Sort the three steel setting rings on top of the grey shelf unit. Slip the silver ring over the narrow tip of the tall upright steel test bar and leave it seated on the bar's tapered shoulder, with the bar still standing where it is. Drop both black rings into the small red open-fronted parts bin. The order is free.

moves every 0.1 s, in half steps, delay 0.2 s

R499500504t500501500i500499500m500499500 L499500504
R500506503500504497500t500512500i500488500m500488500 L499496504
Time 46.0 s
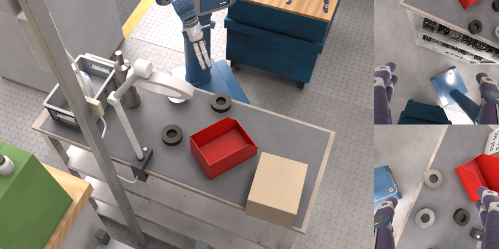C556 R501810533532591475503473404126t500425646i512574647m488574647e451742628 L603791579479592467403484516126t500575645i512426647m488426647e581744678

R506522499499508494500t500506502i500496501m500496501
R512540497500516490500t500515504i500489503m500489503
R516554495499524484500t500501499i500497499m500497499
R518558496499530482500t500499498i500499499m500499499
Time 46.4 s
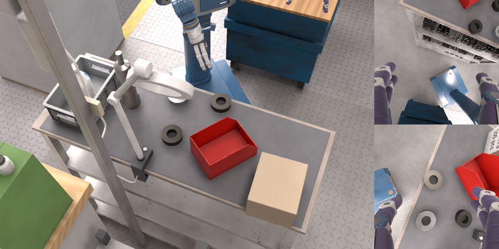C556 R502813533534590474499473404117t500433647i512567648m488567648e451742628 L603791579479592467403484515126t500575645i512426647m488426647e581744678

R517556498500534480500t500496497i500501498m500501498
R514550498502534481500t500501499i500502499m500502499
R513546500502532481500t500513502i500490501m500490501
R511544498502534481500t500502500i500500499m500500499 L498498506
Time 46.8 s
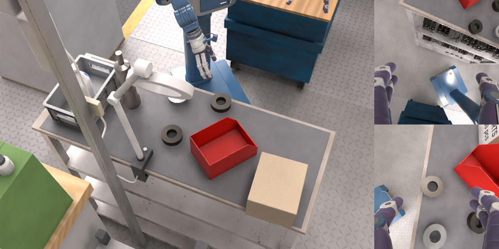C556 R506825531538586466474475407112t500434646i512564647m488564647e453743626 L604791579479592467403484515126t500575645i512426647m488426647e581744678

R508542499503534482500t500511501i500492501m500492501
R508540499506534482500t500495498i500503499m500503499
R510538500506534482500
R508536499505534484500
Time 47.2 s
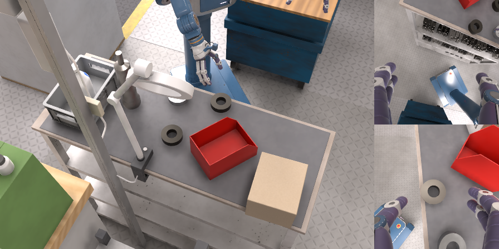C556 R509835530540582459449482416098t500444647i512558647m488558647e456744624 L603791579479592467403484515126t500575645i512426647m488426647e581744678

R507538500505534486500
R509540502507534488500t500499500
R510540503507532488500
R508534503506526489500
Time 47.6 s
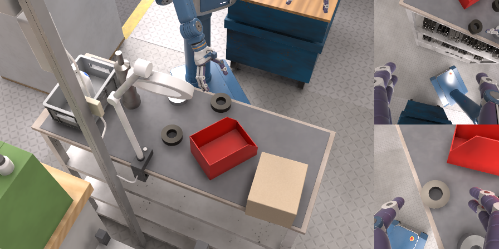C556 R510843529538580453428492431107t500437645i512561647m488561647e462745621 L603791579479592467403484515126t500575645i512426647m488426647e581744678

R505528504503518492500
R501516506501510496500
R500508507501504498500
hold
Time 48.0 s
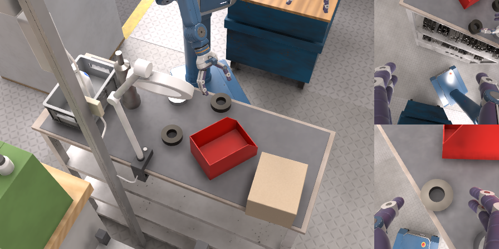C556 R512849528534579450418500443108t500437645i512561647m488561647e470747619 L604791579479592467403484515126t500575645i512426647m488426647e581744678

hold
hold
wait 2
R500502510
hold
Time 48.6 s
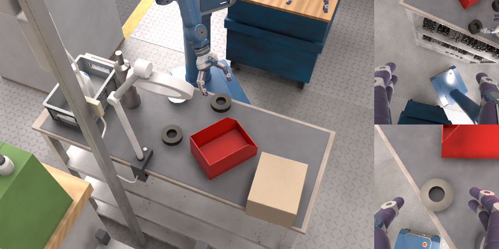C556 R512849527534580450417500444108t500437645i512561647m488561647e470747619 L603791579479592467403484515126t500575645i512426647m488426647e581744678

hold
R501506508
R504518505
R506536502
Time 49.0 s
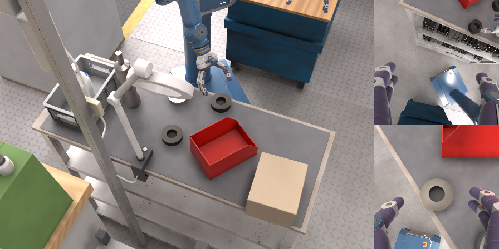C556 R512849528534580450417500444108t500437645i512561647m488561647e470747619 L603791579479592467403484515126t500575645i512426647m488426647e581744678

R510558497
R512574491
R512574491
R508564493
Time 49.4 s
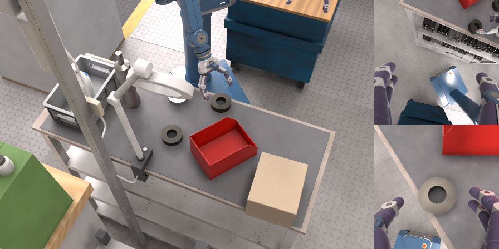C556 R513857526534580450417500444108t500437645i512561647m488561647e473750615 L603791579479592467403484515126t500575645i512426647m488426647e581744678

R506548499
R502536504
R500522507
hold
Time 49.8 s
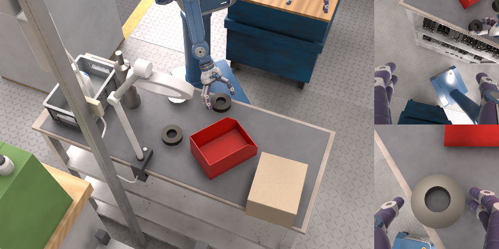C556 R516867523534580450417500444108t500437645i512561647m488561647e478757606 L604791579479592467403484515126t500575645i512426647m488426647e581744678

R496506509
hold
hold
hold
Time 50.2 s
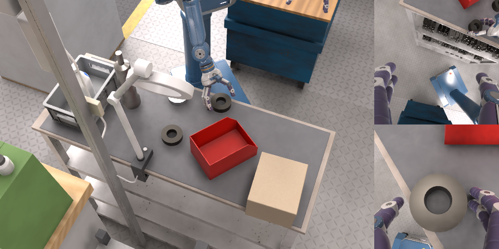C556 R516870522534580450417500444108t500437645i512561647m488562647e479758604 L603791579479592467403484515126t500575645i512426647m488426647e581744678

hold
R494506511
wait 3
Rt500513500i500488500m500488500
hold
Ri500488500m500488500
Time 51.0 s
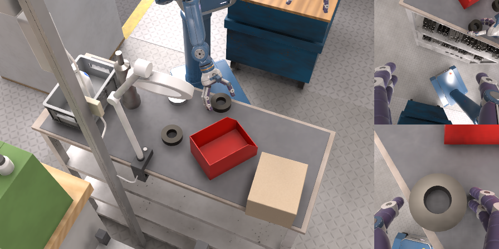C556 R516870522534580450417500444107t500437645i512561647m488561647e479758604 L603791579479592467403484515126t500575645i512426647m488426647e581744678

Rt500505500i500495500m500488500
Rt500503500i500501500m500488500
Rt500496500i500499500m500499500
Rt500505501i500489500m500492500
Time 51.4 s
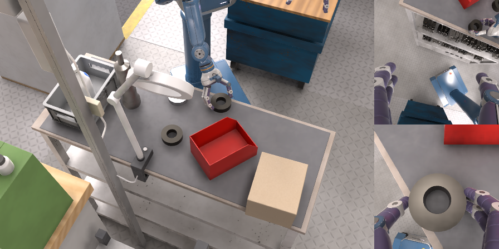C556 R516869522534580450417500444084t500449646i512552646m488549646e479758604 L603791579479592467403484515126t500575645i512426647m488426647e581744678

Rt500519500i500479499m500481499
Rt500529497i500473498m500474498
Ri500475498
Rt500532494i500471496m500471496
Rt500531495
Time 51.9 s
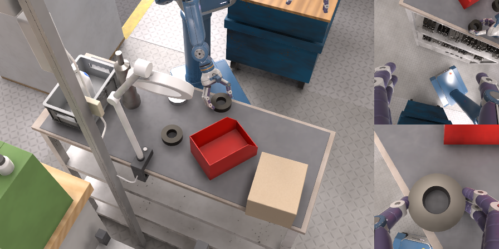C556 R516869522534580450417500444081t500450646i512549647m488547646e479758604 L603791579479592467403484515126t500575645i512426647m488426647e581744678

hold
hold
R496498512
R496488512
R501464508496496495500
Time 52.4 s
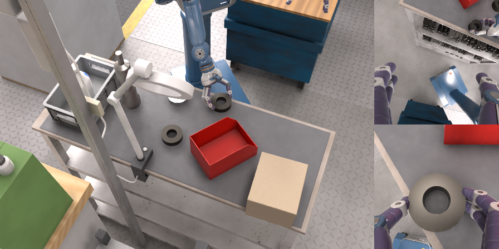C556 R516869522533580450417500444080t500451646i512549647m488547646e479758605 L603791579479592467403484515126t500575645i512426647m488426647e581744678

R505442504495494494500
R510428500493492492500
R514430495490490493500
R514448495492492494500
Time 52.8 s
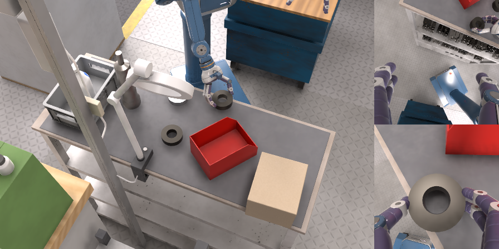C556 R517864521536579450418501442080t500450646i512548647m488547646e477755607 L604791579479592467403484515126t500575645i512426647m488426647e581744678

R511466498495496496500
R506482502497498498500
hold
hold
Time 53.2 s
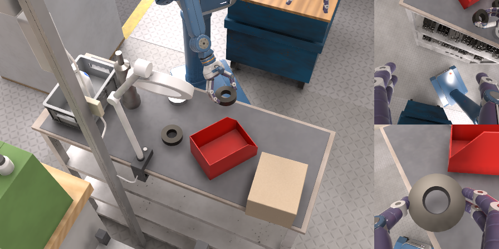C556 R521852518541575448421501438080t500450646i512548647m488547646e474753610 L603791579479592467403484515126t500575645i512426647m488426647e581744678

hold
hold
R498498513
R498496516 L500498507
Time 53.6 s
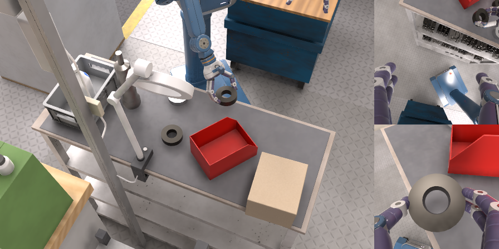C556 R521851518542575448422501438080t500450646i512548647m488547646e474753610 L603791579479592467403484515126t500575645i512426647m488426647e581744678

hold
hold
hold
hold
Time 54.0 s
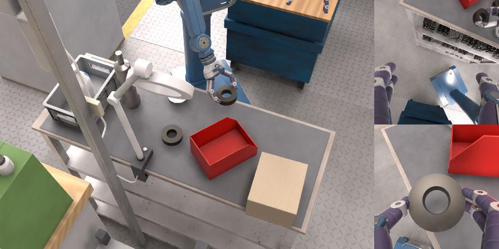C556 R521851518542575448422501438080t500450646i512548647m488547646e474752611 L604791579479592467403484515126t500575645i512426647m488426647e581744678

R502486504498498499500
R509470494498498496500
R518446476495496494500
R524430458490494493500
R524424441490496493500
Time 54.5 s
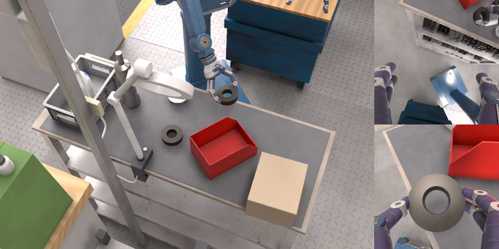C556 R522848516543574448422501437080t500450646i512548647m488547646e473752611 L604791579479592467403484515126t500575645i512426647m488426647e581744678

R522426427494500495500
R516438415495504496500
R511456408498508499500
R503474400499510502500
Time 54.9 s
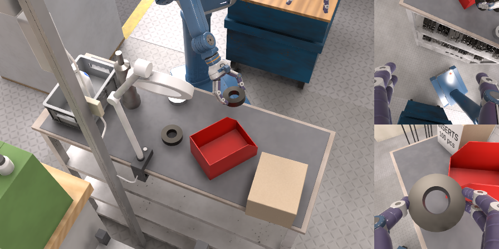C556 R528834502547570446424502435080t500450646i512548647m488547646e472754607 L604791579479592467403484515126t500575645i512426647m488426647e581744678

R496490399500512503500
R487514418500512503500
R482536441504510505500
R482540464506508505500
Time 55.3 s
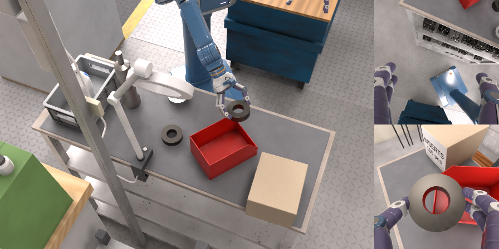C556 R529830480543571445420501440080t500450646i512548647m488547646e475767592 L604791579479592467403484515126t500575645i512426647m488426647e581744678

R486524485
R488512509502502501500
R491516526
hold
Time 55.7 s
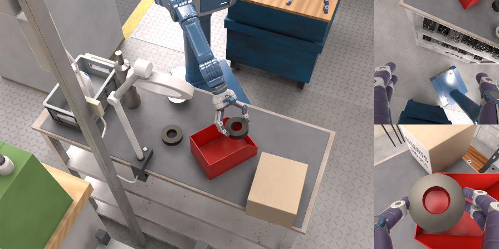C556 R527836467538574444417500445080t500450646i512548647m488546646e476783581 L604792578479592467403484515126t500575645i512426647m488426647e581744678

hold
hold
hold
R488542533
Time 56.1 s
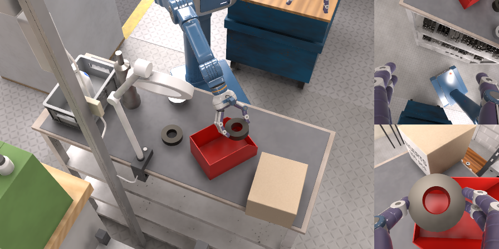C556 R527834465538573443417500445080t500450646i512548647m488546646e477785581 L604791579479592467403484515126t500575645i512426647m488426647e581744678

R488560533
R486584532
R486598532506498502500
R486600532
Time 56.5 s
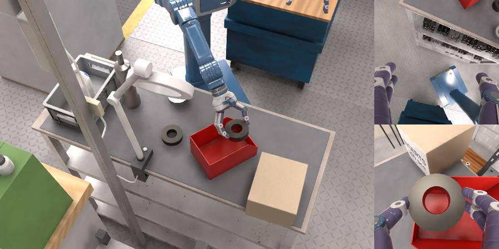C556 R527837465538573443417500445080t500450646i512548647m488546646e477785580 L604791579479592467403484515126t500575645i512426647m488426647e581744678

R489586532
R490566533
R492552534
hold
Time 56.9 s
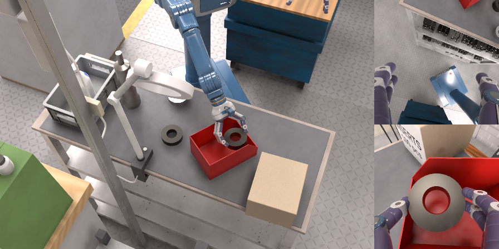C556 R527852465538573443417499444080t500450646i512548647m488546646e477790578 L604792578479592467403484515126t500575645i512426647m488426647e581744678

R489526534
hold
hold
hold
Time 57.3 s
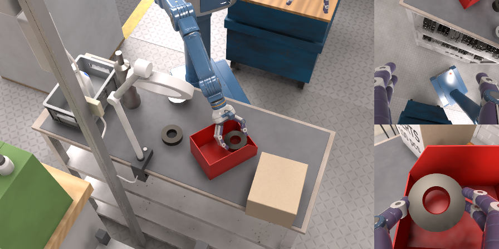C556 R527856464538573443417499444080t500450646i512548647m488546646e477791578 L604791579479592467403484515126t500575645i512426647m488426647e581744678

hold
R489520534
hold
R489520534
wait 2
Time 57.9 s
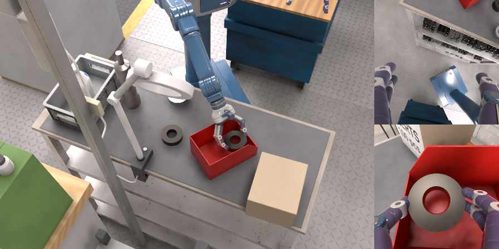C556 R527855465538573443417499444080t500450646i512548647m488546646e477791578 L604791579479592467403484515126t500575645i512426647m488426647e581744678

R491528536t500524498i500478498m500479498
R491530536t500508500i500493500m500493500
Rt500499500i500501500m500501500
Rt500497500i500503500m500503500
Rt500495500i500506500m500505500
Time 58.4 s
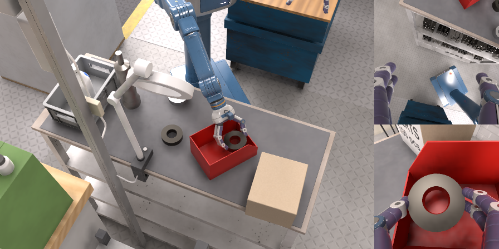C556 R527857465538573443417499444082t500449646i512549647m488547647e477791578 L604791579479592467403484515126t500575645i512426647m488426647e581744678

Rt500494500i500506500m500507500
hold
Rt500499500
hold
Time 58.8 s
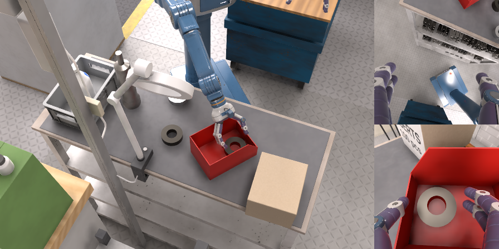C556 R527855465538572442417499444092t500444646i512554647m488553647e477790578 L603791580479592467403484515126t500575645i512426647m488426647e581743678

hold
hold
hold
hold
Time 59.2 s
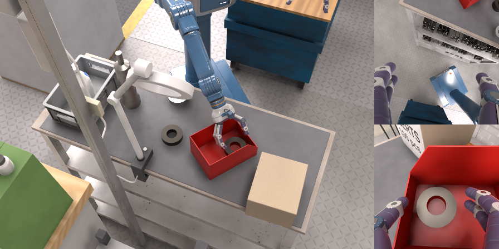C556 R527855465538572442417499444093t500444646i512554647m488554647e477791578 L604791579479592467403484515126t500575645i512426647m488426647e581744678

hold
hold
hold
R490534530
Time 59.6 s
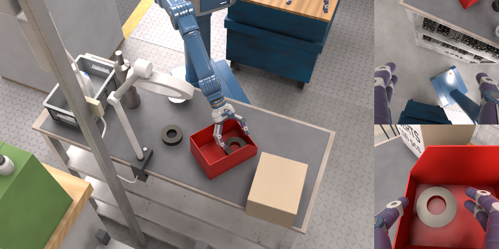C556 R527855465538572442417499444093t500444646i512554647m488554647e477791578 L604791579479592467403484515126t500575645i512426647m488426647e581744678

hold
hold
R492534531509500502500
hold
R490530533
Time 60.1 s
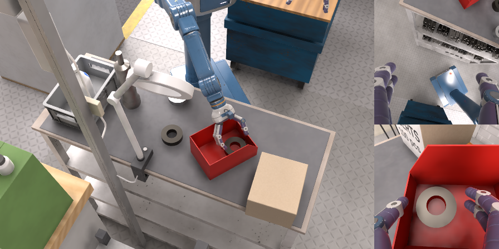C556 R527856465538572442417499444093t500444646i512554647m488554647e477791578 L603791579479592467403484515126t500575645i512426647m488426647e581744678

R489514532
R489494532
R490468533
R489448534509498504500
